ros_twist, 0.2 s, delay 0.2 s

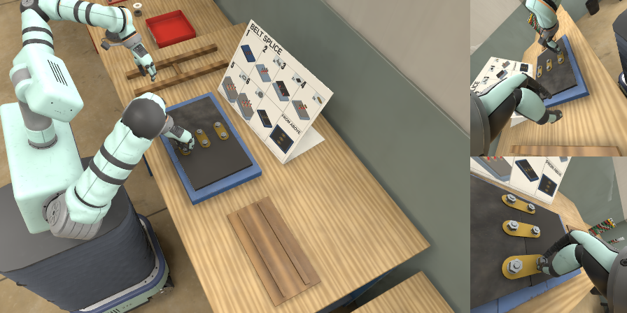R 443 -33 912, 0 0 -100, 70 -71 0, 5, tips 13 26 105, 13 51 105, 6 37 54. L 427 247 1000, 0 -1 -100, -43 90 -1, 17, tips 13 -19 104, 13 -61 105, 5 -37 62. Base. Camera 287 -716 1887, 25 50 -83, 90 -44 0

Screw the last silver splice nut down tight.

right_twist: {linear: {x: 0.000, y: 0.000, z: 0.000}, angular: {x: 0.00, y: 0.00, z: 0.00}}
right_gripper: {position: 0.009}
right_thumb: {thumb_x: -0.003, thumb_y: -0.043, thumb_z: 0.007}
right_index: {index_x: -0.003, index_y: 0.039, index_z: 0.009}
right_middle: {middle_x: 0.000, middle_y: -0.005, middle_z: 0.007}
left_twist: {linear: {x: 0.000, y: 0.000, z: 0.000}, angular: {x: 0.00, y: 0.00, z: 0.00}}
left_gripper: {position: 0.017}
left_thumb: {thumb_x: 0.000, thumb_y: 0.000, thumb_z: 0.000}
left_index: {index_x: 0.000, index_y: 0.000, index_z: 0.000}
left_middle: {middle_x: 0.000, middle_y: 0.000, middle_z: 0.000}
cmd_vel: {linear: {x: 0.000, y: 0.000}, angular: {z: 0.00}}
